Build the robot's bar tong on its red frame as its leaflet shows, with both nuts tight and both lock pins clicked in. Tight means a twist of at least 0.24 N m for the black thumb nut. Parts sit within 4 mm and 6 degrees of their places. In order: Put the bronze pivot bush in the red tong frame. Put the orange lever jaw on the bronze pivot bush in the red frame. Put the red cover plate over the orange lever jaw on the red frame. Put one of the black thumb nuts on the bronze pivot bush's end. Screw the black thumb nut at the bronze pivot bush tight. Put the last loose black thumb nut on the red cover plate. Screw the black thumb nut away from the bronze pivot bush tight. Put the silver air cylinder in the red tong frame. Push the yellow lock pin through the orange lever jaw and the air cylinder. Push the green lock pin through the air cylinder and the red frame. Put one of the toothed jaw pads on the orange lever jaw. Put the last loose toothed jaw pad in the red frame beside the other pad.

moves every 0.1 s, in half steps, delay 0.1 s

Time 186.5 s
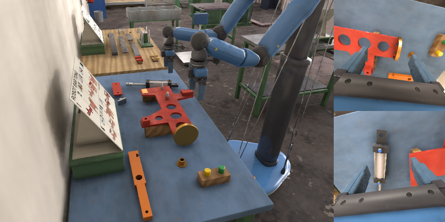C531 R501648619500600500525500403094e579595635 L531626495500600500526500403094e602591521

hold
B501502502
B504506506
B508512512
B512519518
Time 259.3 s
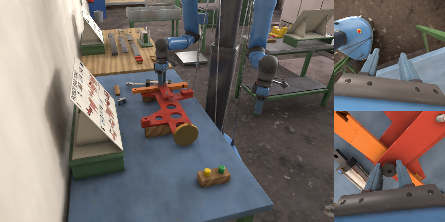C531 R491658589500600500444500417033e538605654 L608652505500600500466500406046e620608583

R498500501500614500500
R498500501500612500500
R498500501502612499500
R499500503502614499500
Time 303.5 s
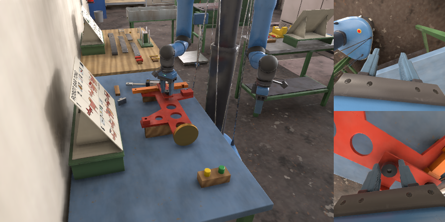C531 R499658559501600500418501557042e524609634 L607652506500600500466500406046e620608583

hold
R500498500500500500500
hold
hold
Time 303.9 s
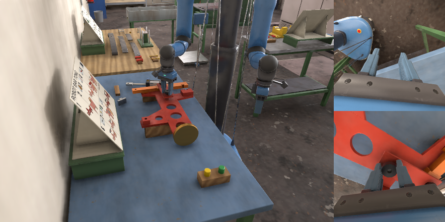C531 R499658559501600500418501557033e524609634 L608652505500600500466500406046e620608583

hold
R498498501500508500500
R499498503500548500490
R501500502500592500500
R501500502500612500500
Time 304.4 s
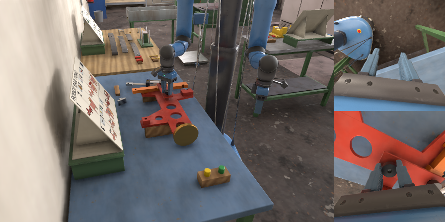C531 R499658559501600500436501576033e524609635 L608652505500600500466500406046e620608583

R501500502500614500500
R500500500502614499500
R500500500502616499500
R500500500500616500500
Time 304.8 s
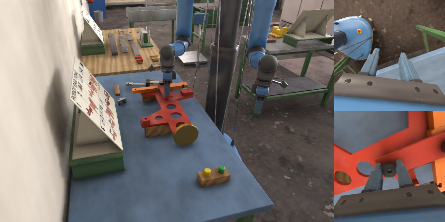C531 R499658559501600500518500598033e524609635 L607652506500600500466500406046e620608583

R502500499500614500500
R502500499500614500500
R501498497500614500500
R501500497502614499500
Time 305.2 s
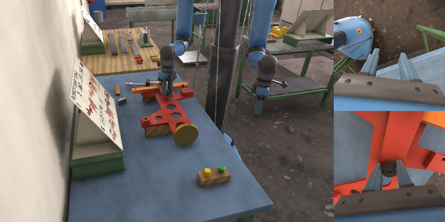C531 R500658559500600499588500548033e524609635 L607652506500600500466500406046e620608583

R499500496500614500500
R498500497499616498500
R498500497499616498500
R498500497500614500500
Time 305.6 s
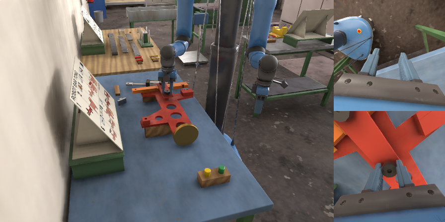C531 R500658559500600500593500462033e524609635 L608652506500600500466500406046e620608583

R497500495500614500500
R496500498500614500500
R496500498500616500500
R497500499500616500500
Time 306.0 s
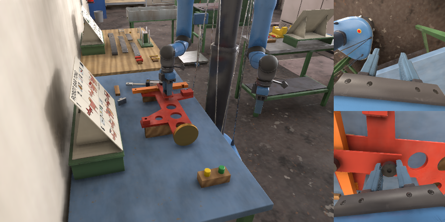C531 R499659559500600500530500405032e524609634 L608652506500600500466500406046e620608583

R500500500500614500500
R500500500500614500500
R497500499500614500500
R497500499500614500500
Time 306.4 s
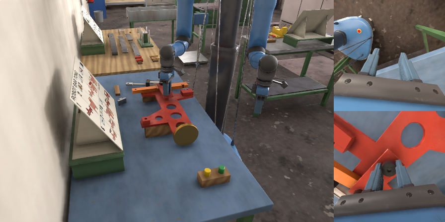C531 R499659559500600500445500417031e524609635 L608652506500600500466500406046e620608583

R499500498500616500500
R499500498502616499500
R499500498502606499514
R499498498500564500511
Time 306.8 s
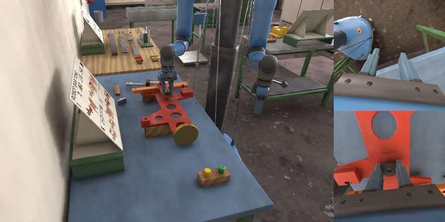C531 R499659559500600500401500489031e524609635 L608652506500600500466500406046e620608583

R498498497500522500500
hold
hold
hold
